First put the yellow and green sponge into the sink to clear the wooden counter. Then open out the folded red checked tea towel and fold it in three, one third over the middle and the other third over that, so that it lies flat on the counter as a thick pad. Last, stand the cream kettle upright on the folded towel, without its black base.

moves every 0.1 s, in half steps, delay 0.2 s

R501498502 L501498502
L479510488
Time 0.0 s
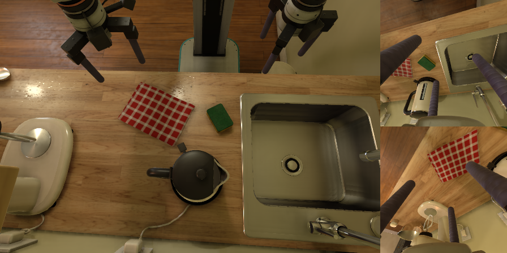C573 R452608329500600500600500494116e460533427 L559618337500600500600500494116e588527428

L444530463
L422544447
L419550444
L422554447
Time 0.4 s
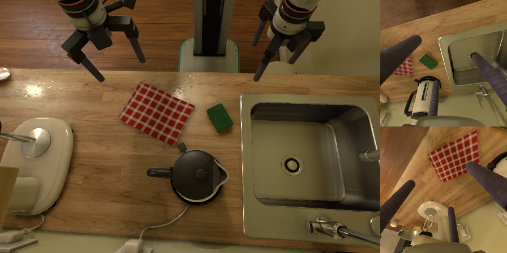C573 R452608329500600500600500494116e460533427 L549623330500600501600500494116e581533419

L428558452
L433566456
L438574459
L451586465
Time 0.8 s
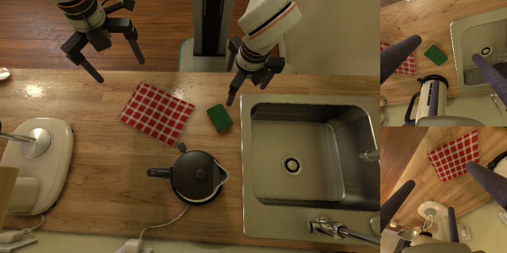C573 R452608329500600500600500494116e460533427 L533637318501600501600500494116e569546405

L467596477
L484572488496502501500
L497530497
L503500501498500501500
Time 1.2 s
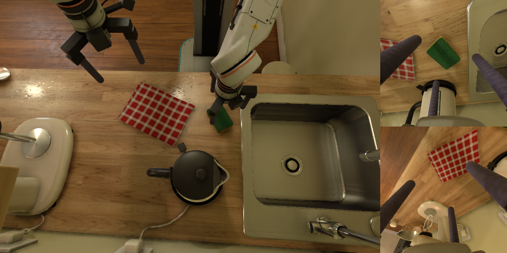C573 R452609328500600500600500494116e460533427 L524656312500600501600500493116e562558397

R504496505
hold
hold
L503500501
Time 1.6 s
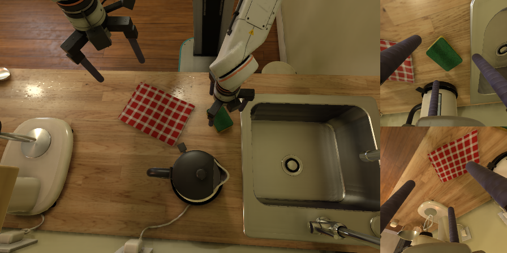C573 R452608329500600500600500494116e460533427 L524656312500600500600500493116e562558397

hold
L506496504
hold
hold
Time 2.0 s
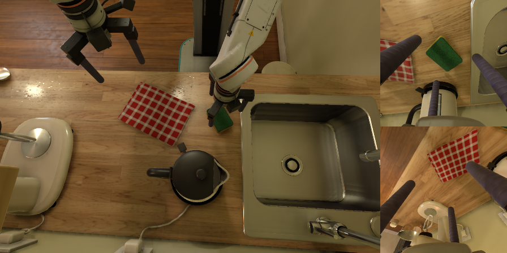C573 R452608329500600500600500494116e460533427 L524656312500600500600500493116e563558397

hold
L501530504
L499558504
L497562503500502500500
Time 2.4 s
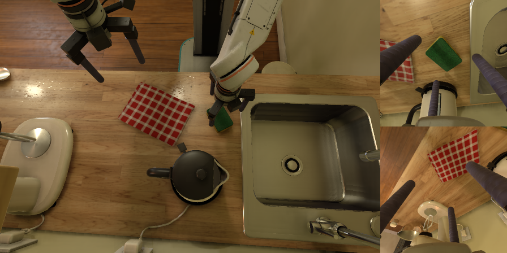C573 R452608329500600500600500494116e460533427 L524659312500600500600500493116e562559396

L499550503
L501538504
L501524504
L501510502
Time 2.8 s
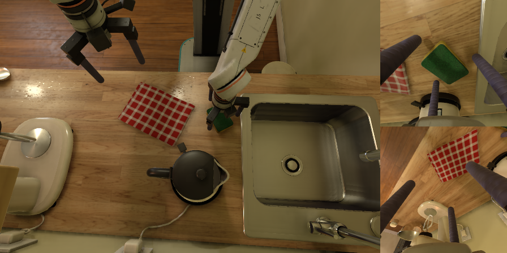C573 R452608329500600500600500494116e460533427 L524671312501600500600500492116e561564394

hold
hold
L503498503500500500460
L503498503500500500460
L503498501498500501460
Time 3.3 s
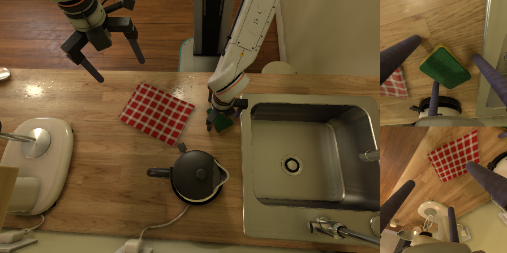C573 R452608329500600500600500494116e460533427 L524673312500600500600500492116e560565393

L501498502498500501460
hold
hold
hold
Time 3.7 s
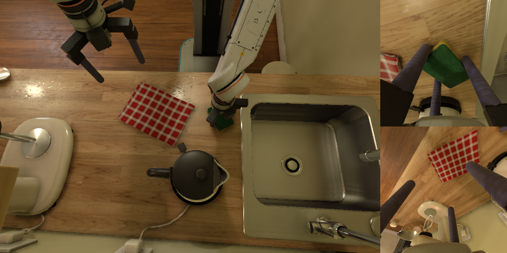C573 R452608329500600500600500494116e460533427 L524673312500600500600500492061e560564394

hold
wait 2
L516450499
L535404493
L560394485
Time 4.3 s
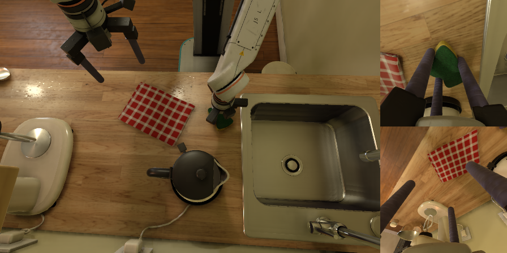C573 R452608329500600500600500494116e460533427 L524672313501600500600499492054e561562395

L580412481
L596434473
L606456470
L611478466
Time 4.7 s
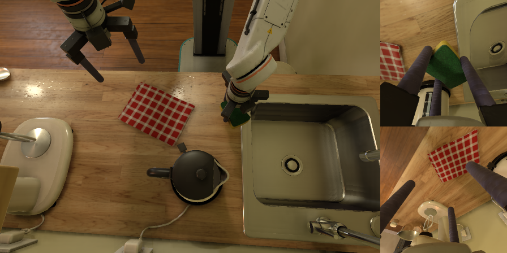C573 R452608329500600500600500494116e460533427 L538651308500600499600500492070e572554397

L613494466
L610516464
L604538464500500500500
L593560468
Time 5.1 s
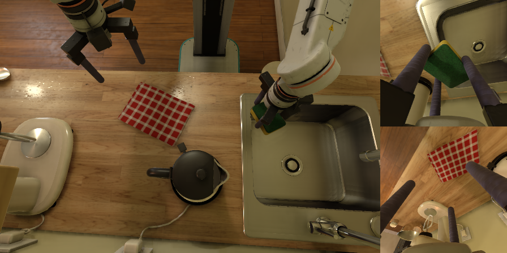C573 R452608329500600500600500494116e459533427 L563647300500600500600500492075e585557393

L579578470
L561594474
L545604477
L530610482
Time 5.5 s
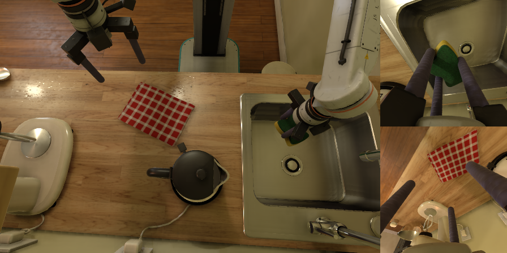C573 R452608329500600500600500494116e460533427 L582662293500600500600500492054e593570386

L521614487
L511616490
L505614490
L500604494
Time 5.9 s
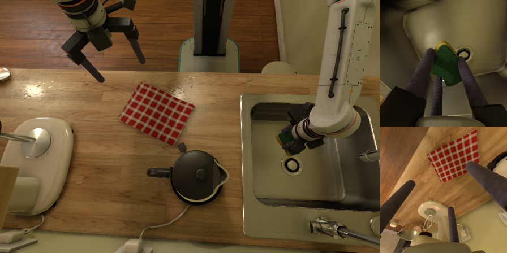C573 R452608329500600500600500494116e460533427 L589688289500600501600500492054e594587379

L497590497
L496566499
L496544501498500501524
L496518501
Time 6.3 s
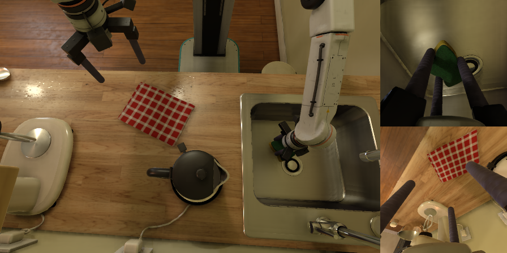C573 R452608329500600500600500494116e460533427 L590710287500600501600500492054e593604376

L499498503
L499490503
L499490504
L499494504
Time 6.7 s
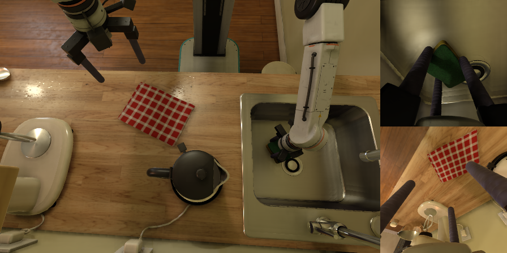C573 R452608329500600500600500494116e460533427 L590713286500600500600500492078e593606376

hold
hold
hold
hold
hold
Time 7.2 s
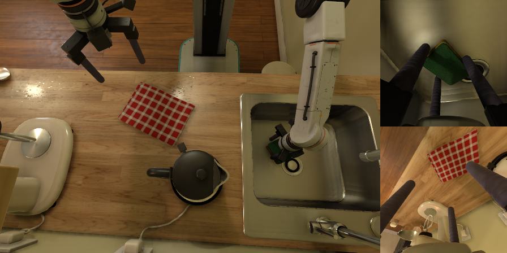C573 R452608329500600500600500494116e460533427 L589713286500600500600500492078e593606376

L497496505
L498494507
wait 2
L499498504
R501500502 L499496504
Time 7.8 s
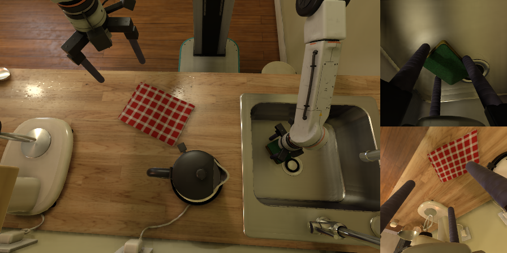C573 R452608329500600500600500494116e460533427 L589713287500600500600500492078e593605376

R509518495500490500500 L501454508500504500500e511474503
R518540486500478500495 L500402513499508498500e518426509
R522550484500472500500 L499374517500510500500
R522554484498472501495 L499372521500510500500
R522554483498472501500 L500374525502510499500
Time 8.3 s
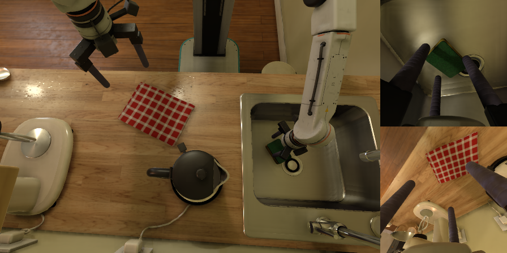C573 R455614326500600501600500505111e459535423 L589699288500600499599500488078e596589379

R520556483500472500500 L500376527502512499500
R518556484500472500500 L499378536503512501500
R517556486497472499496 L498380545503512501500
R516556491497472499500 L497384556502510499500
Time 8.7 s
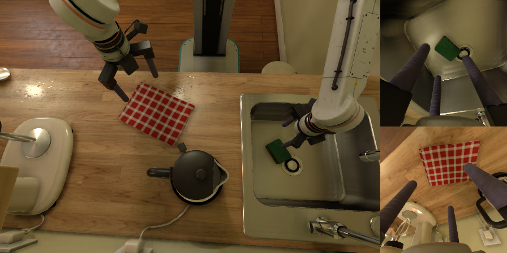C573 R460627322500600501596500526109e459540417 L589672293500600499598500480078e599568387

R512558492498472501497 L495392569502510499500
R512558492500472500500 L493406584502512499500
R511558494500474500500 L493422595502512499500
R507558496498474501500 L490440606503510501500
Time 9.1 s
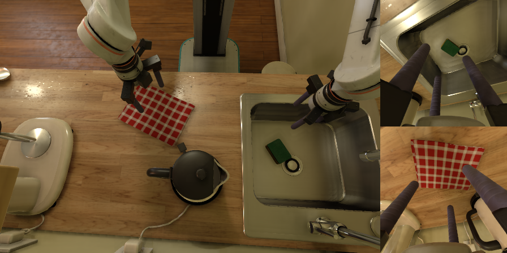C573 R463641319500600500588500547102e457545412 L588648306500600499596500472078e602548402

R505560496498472501496 L489454617503510501500
R504560499500472500500 L489466623502510499500e525448584
R502560499499472498500 L487476624502510499500
R502542499497482499500 L490488587504508501500
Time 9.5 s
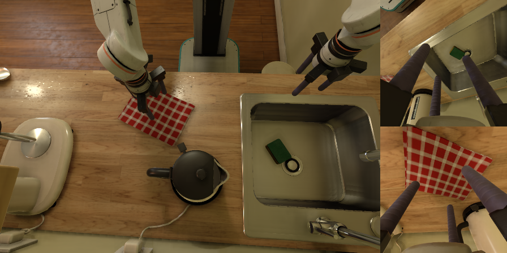C573 R465654318499600501576500565098e456551407 L586636330500600498593499464078e607532423

R501516502498494501500 L495494537
hold
hold
L499500503500500500500
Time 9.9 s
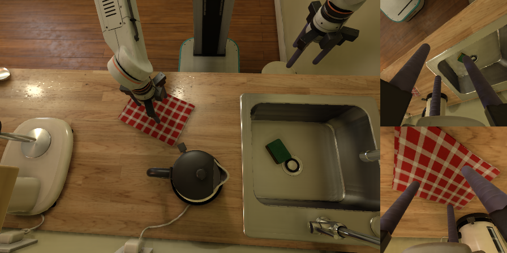C573 R465662318500600500569500573098e455553405 L585634344500600500592500460078e609529431

L499498504
hold
R497494505
R497494505
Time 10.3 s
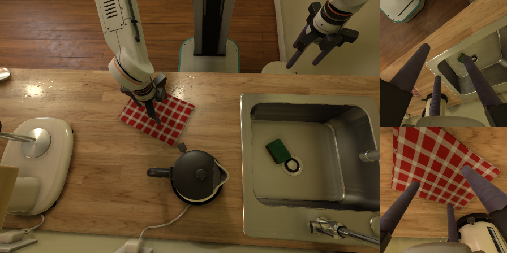C573 R465662317500600500569500573098e455553405 L585634344500600500592500460078e609529431

hold
hold
R501504502
R501532502
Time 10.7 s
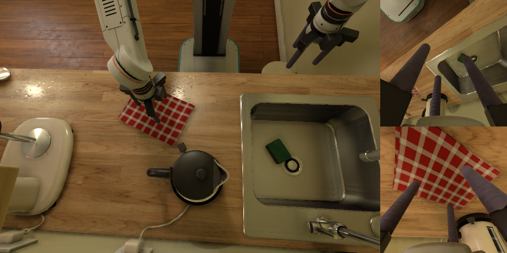C573 R465661318500600500569500573098e454552406 L585634344500600500592500460078e609529431

R499558503
R499552503
R501530502
R501512504
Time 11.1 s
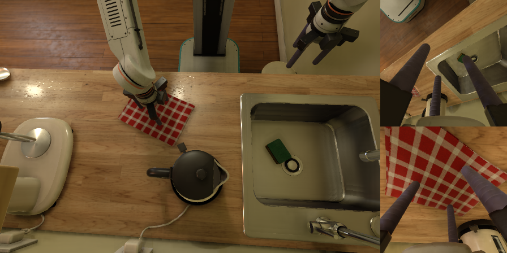C573 R465671318500600501569500573098e455557402 L585634344500600500592500460078e609529431

R502502506498498501500
R513498515500488500500
R525500526500480500500
R528500529500476500500
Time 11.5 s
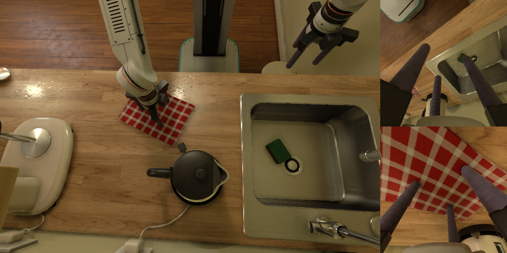C573 R466673319500600500566500575098e455557402 L585634344500600500592500460078e609529431

R529498531500476500500
R529498531500476500500
R528498529500476500500
R527498525500478500500
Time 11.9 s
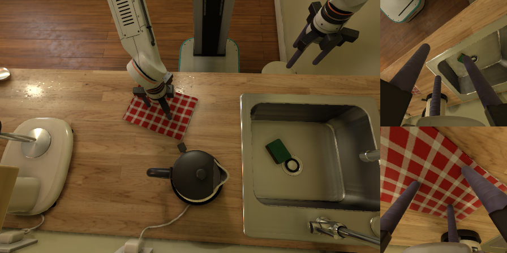C573 R473673325499600500551500586098e455553405 L585634344500600500592500460078e609529431

R524498522499480498500
R516498518502486499500
R511496513502492499500
R507488508500494500500
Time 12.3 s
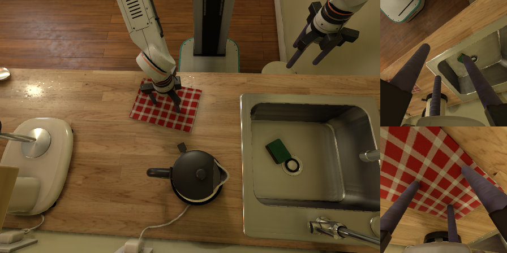C573 R478673330500600500537500593098e455551407 L585634344500600500592500460078e609529431

R498476507
R484458516
R467448527
R450462541
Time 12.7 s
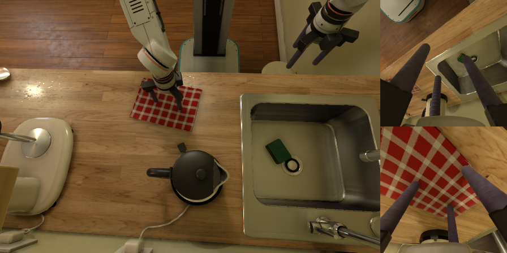C573 R477668332499600500535500594098e454548410 L585634344500600500592500460078e609529431

R440482549
R437498552
R442504548
R464504531
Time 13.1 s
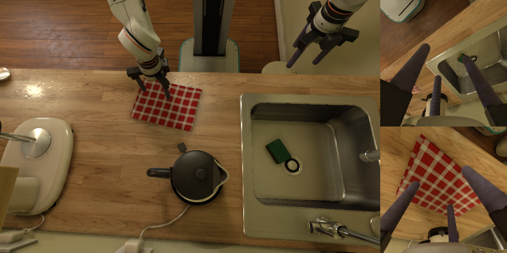C573 R465663342500600500535500594098e445541419 L585634344500600500592500460078e609529431

hold
hold
hold
hold
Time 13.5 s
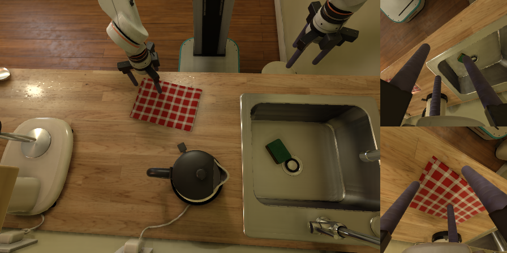C573 R460664345500600500535500594098e443540422 L585634344500600500592500460078e609529431

hold
R499498503
R498500501
R500500500
hold
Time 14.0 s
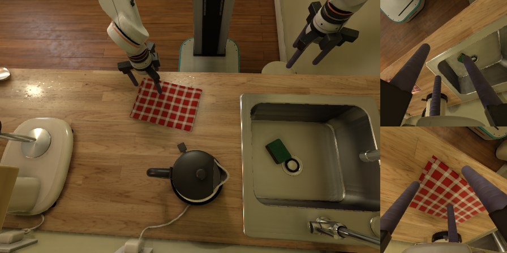C573 R460664345500600500535500594098e443540422 L585634344500600500592500460078e609529431

hold
hold
R494512502500508500500
R490524501500514500500
R490528501500514500500
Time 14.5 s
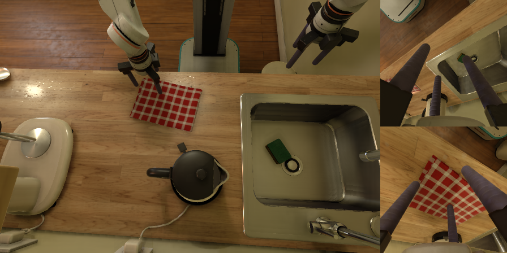C573 R460664345500600500536500593098e443541421 L585634344500600500592500460078e609529431

R492524502500512500500
R494516502500510500500
R497510503500506500500
R499504503
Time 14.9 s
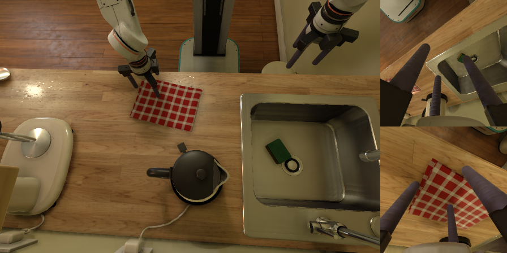C573 R458670345500600501545500589098e444543418 L585634344500600500592500460078e609529431

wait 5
R501498502
hold
hold
R500506500500502500500
R500512500
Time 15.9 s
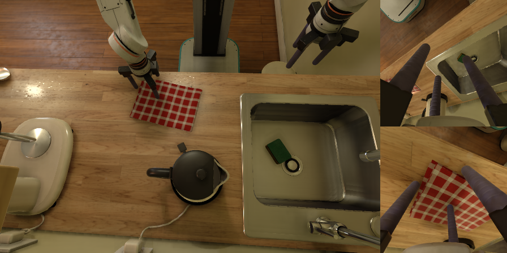C573 R458672345500600501547500588098e444543418 L585634344500600500592500460078e609529431

R500510500
hold
hold
R501498502500500500496
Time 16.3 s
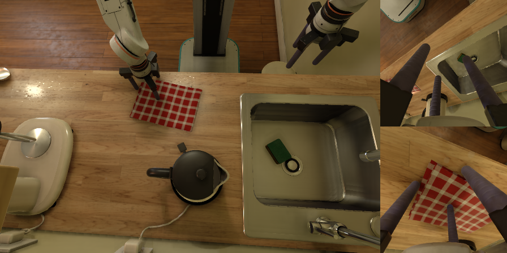C573 R458673344500600500548500588098e444544417 L585634344500600500592500460078e609529431

R503496497500500500481
R506498494
R508500491500500500490
R507498489498500501490
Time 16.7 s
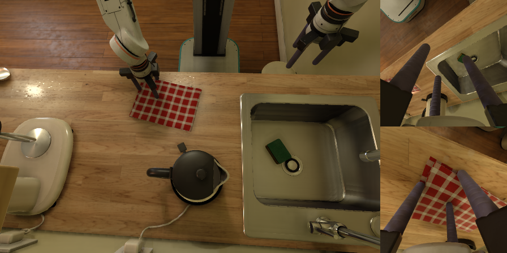C573 R459673343500600500548500588079e445544416 L585634344500600500592500460078e609529431

R507498489500500500490
R509498489500500500490
R508498487500500500490
R508498487500500500490
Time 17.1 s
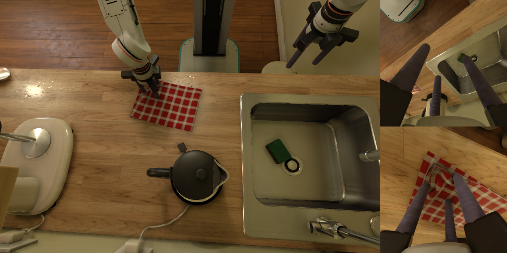C573 R460673340500600500548500588059e446546414 L585634344500600500592500460078e609529431

R507500489498500501490
R509498489498500501490
R509498489500500500490
R509498489500500500490
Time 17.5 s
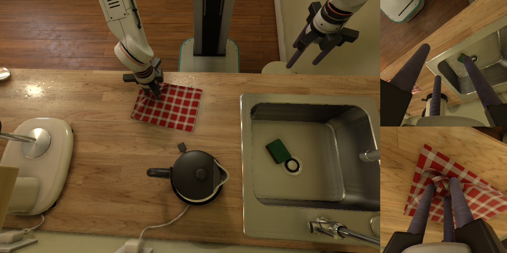C573 R462673337500600500548500588039e448547413 L585634344500600500592500460078e609529431

R507498489499500498490
R504500492499500498490
R501500497498500501490
R502498499498500501491
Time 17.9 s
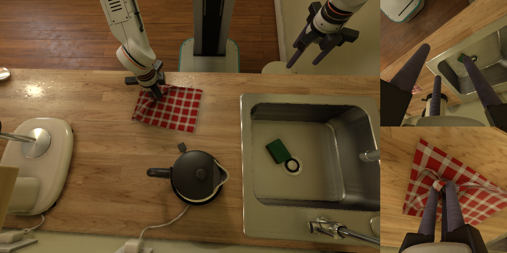C573 R464673335500600500548500588019e448548411 L585634344500600500592500460078e609529431

R501498502500500500495
R499500503500500500495
R498500501500500500495
hold
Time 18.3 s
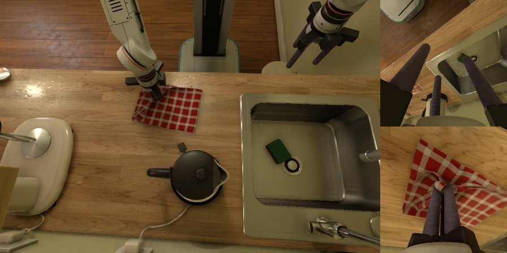C573 R464673334500600500548500588009e448548411 L585634344500600500592500460078e609529431

hold
hold
R507470502497500499500
R515438500496500499500
R531414498493500498500
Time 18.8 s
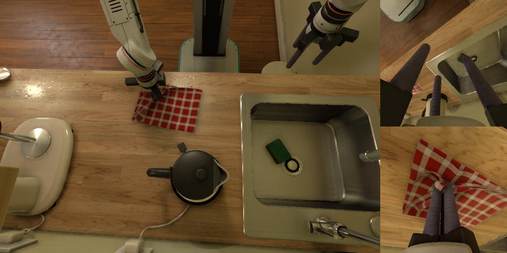C573 R464673334500600500548500588009e448547412 L585634344500600500592500460078e609529431

R549404497492500496500
R563406494492500496500
R577418492492500496500
R589434490492500496500
